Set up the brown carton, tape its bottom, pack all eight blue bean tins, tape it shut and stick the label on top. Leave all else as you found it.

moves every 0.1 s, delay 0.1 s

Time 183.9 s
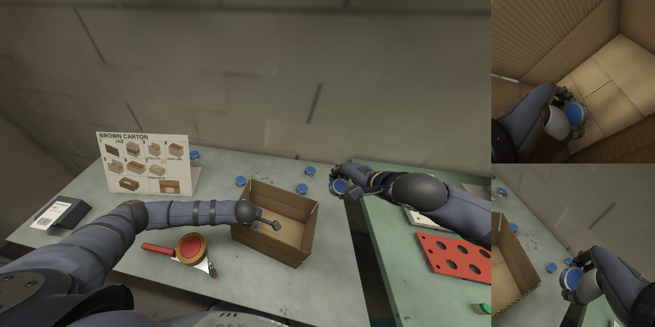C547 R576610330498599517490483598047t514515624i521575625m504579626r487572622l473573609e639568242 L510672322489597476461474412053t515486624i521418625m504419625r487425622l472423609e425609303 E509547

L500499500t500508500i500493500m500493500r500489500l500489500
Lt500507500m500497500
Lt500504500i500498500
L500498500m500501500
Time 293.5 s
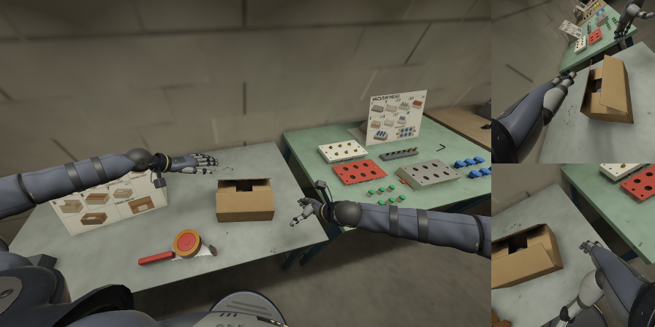C547 R550653328429571499545545577096t515464606i521630607m504630608r488631604l470623585e630569268 L454632356514598511420518443029t561399575i527359600m504351607r483358600l459379588e375567283 E509547

Lt503504503i497550505m500552508r503545514l505527512
Lt503504503i498540495m500549498r503553503l506540507
Li499520494r502542493l506537499
Li500507496l504525492
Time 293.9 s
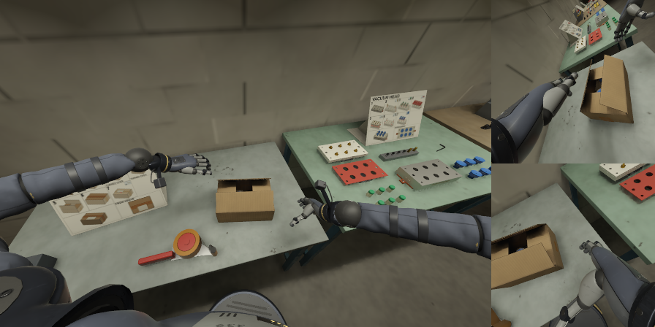C547 R550653328429571499545545577096t515464606i521630607m504630608r488631604l470624585e630569268 L454632356514598511420518443000t563402578i523412609m504403617r486401614l465406599e375567283 E509547

Lt500501501i500503498m500505497
Lt500501501
B498500505
B492500518
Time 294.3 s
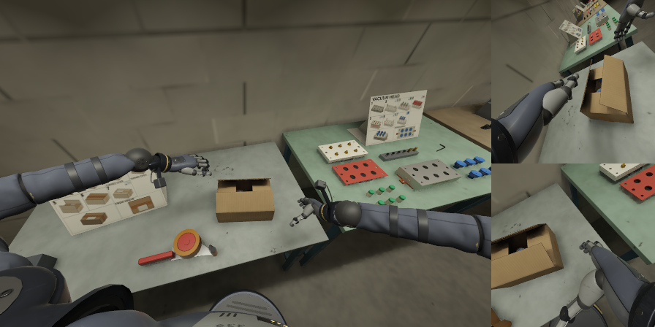C547 R550653328429571499545545577096t515464606i521630607m504630608r488631604l470624585e630569268 L454632356514598511420518443000t564404579i523419605m504415612r486422606l469431591e375567283 E509547

R499500500 L499500499 B484499537
L497499497500500500500 B477499553
R496498497 B473499560
B473499559
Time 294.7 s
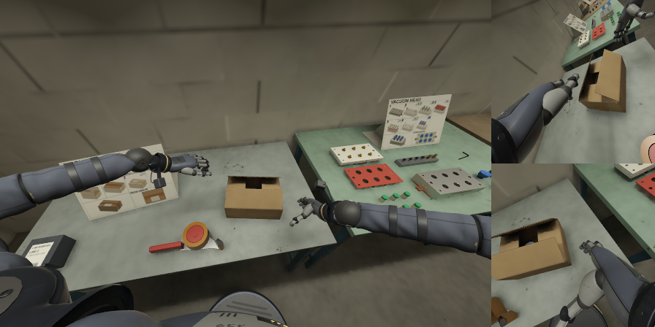C547 R549654328429571499544546577096t515464606i521630607m504630608r488631604l470624585e629569267 L453632355514599510420517442000t564404580i523420605m504416611r486422606l469431591e374567281 E509547

B476499553
B482499539
R503501502 B491500520
hold
